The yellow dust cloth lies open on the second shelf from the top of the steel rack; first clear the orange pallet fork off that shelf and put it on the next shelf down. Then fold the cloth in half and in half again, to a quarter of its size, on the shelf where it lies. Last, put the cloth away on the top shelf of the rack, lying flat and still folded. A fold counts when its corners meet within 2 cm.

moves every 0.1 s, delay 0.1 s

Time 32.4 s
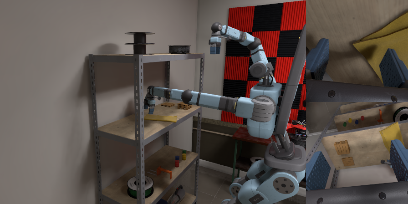C513 R615506658500600500445500417094e702486698 L491617679484598515550521416080e557568590

L531486496500486497500e489476475
L536493495500484496500
L537495495500483496500
L537495495500483496500
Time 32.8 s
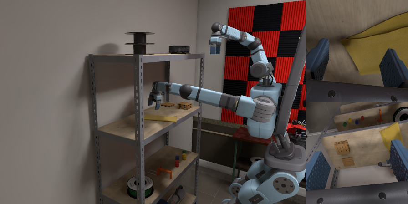C513 R615505658500600500445500417094e702486698 L505611677485598512567519429080e553559579

L537494495500484495500
L537494495499484495500
L537495496499483496500
L537495496500483496500
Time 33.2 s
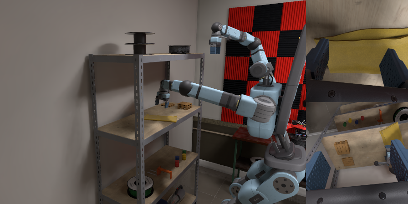C513 R615505658500600500445500417094e702486698 L521608675488599508584514448080e552553574

L537494495500484496500
L533494496500485496500
L527495497500488497500e502490497
L517498498499493498500e503491499
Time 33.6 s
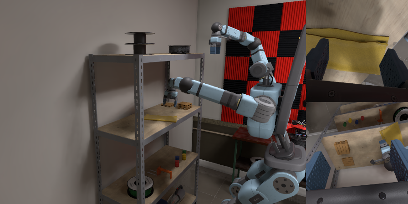C513 R615505658500600500445500417094e702487698 L536606673492599506595510469080e552548571

L507499499499497498500e502495500
L501500500500499499500e499502500
Le499502500
hold
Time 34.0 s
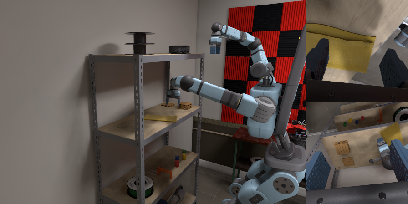C513 R615505658500600500445500417094e702486698 L540605672493600505596508474080e552547571

hold
L503508491500500502460
L505516481500499503460
L506521474500499504460
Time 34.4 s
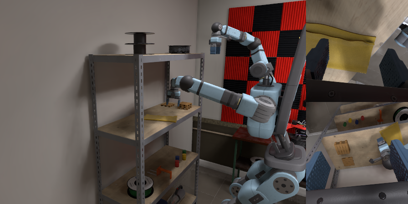C513 R615506659500600500445500417094e702486698 L540608670491599505596510474079e551547567

L507523472500499505462
L507524474500498505500
L506524478500498504500
L504523485500499503500
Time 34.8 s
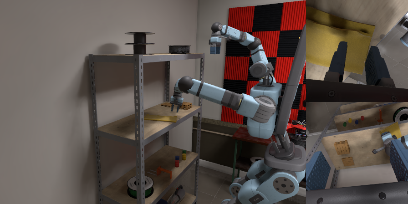C513 R615505658500600500445500417094e702486698 L543618658484599505596517476031e548548559

L502522491
L500520496
L500517499e500504504
L501509500e501500504
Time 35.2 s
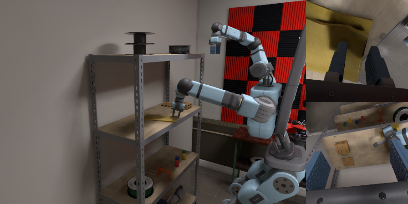C513 R615505658500600500445500417094e702487698 L544627655482598505595519477031e547550558

L501502500e500500501
Le500500500
hold
L499501500499500500476
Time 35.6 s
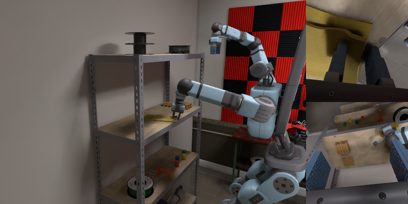C513 R615505658500600500445500417094e702487698 L544629655482598505595519477031e547550558

hold
hold
L500502500
L499500500
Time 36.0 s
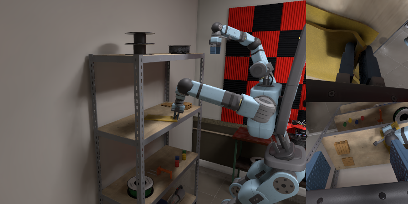C513 R615505658500600500445500417094e702487698 L544628655482598504595519477008e547550559

L495491501
L490479503500500499497
L483470505
L478466506499500498500
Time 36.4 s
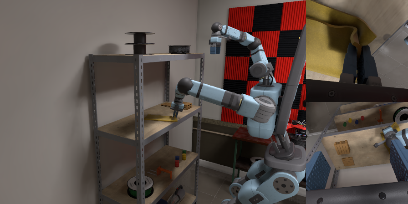C513 R615506658500600500445500417094e702487698 L541622656482598504596518477006e548548558

L474465508499501498500
L471467509500501498500
L469470509500501498500
L468473510499501497500
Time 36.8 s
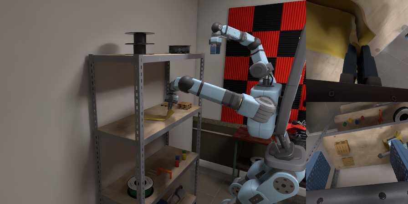C513 R615505658500600500445500417094e702487698 L529607659486599503596515476006e549546560

L466478511499500497500
L464485510499500498500
L464501510499501498500
L465518510499501497500
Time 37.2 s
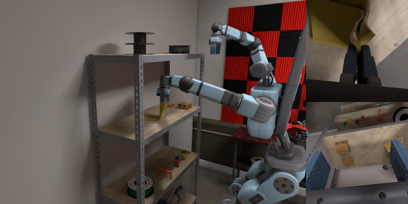C513 R615505658500600500445500417094e702487698 L514599663490599502596510475006e551550569

L467529509499501497500
L470533509
L473535508500500499500
L477535507500500498500
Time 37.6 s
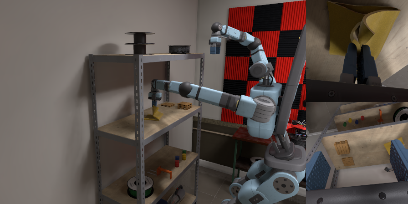C513 R614506658500600500445500417094e702487698 L499611667494600501596506474006e554563582

L482530505
L487522504499501500500
L493512502
L498504501500500500500
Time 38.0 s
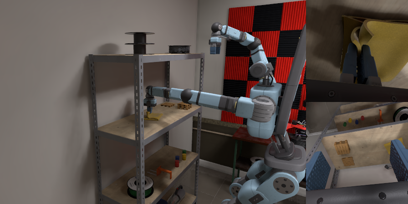C513 R615506658500600500445500417094e702487698 L492622669496600500596504473006e559573593

hold
hold
hold
L500501500500500500540
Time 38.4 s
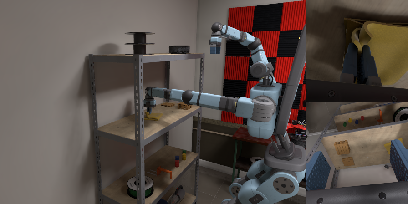C513 R615505658500600500445500417094e702487698 L492623669496600501596504473006e559573593

L501500500500500500540
L501500500500500500540
L500500500500500500540
L500500500500500500540
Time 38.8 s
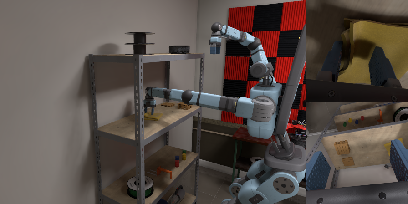C513 R615505658500600500445500417094e702487698 L492623669496600501596504473062e559573593

L500500500500500500522
hold
hold
L500497500
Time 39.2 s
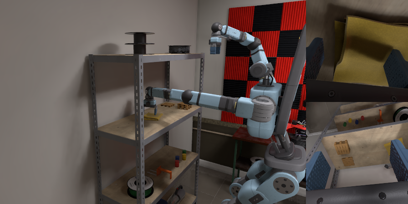C513 R615505658500600500445500417094e702487698 L492623669496600501596504473094e559573593

L500488501
L503478502
L509472504
L517472507501500501500
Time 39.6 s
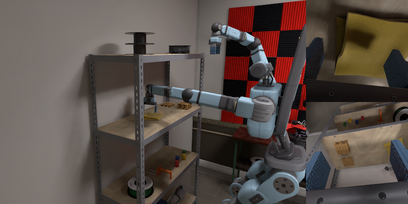C513 R615506658500600500445500417094e702487698 L494614670496600501596504473094e559568592

L527479512502501502500
L532486514503501502500e493477483
L529491512
L520495509502500500500
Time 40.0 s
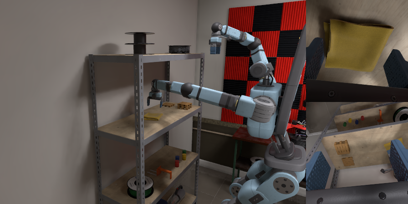C513 R615505658500600500445500417094e702487698 L506607675493600504596508473094e556559585

L510498505501500500500
hold
hold
hold
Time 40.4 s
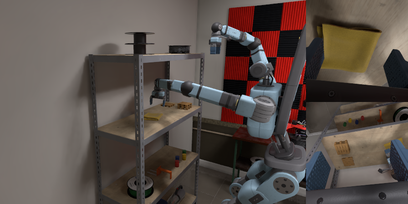C513 R615505658500600500445500417094e702487698 L509607677493600505596508473094e556558585

L497502494501510501460
L493503488503521502460
L491504485504524502460
L492504485503525502460
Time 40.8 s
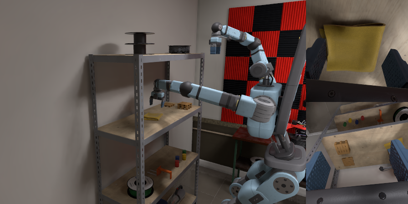C513 R615505658500600500445500417094e702487699 L506608673492599510586512450066e552558577

L493504486503525502476
L493504486503524502500
L493504486503524502500
L493504486503524502500
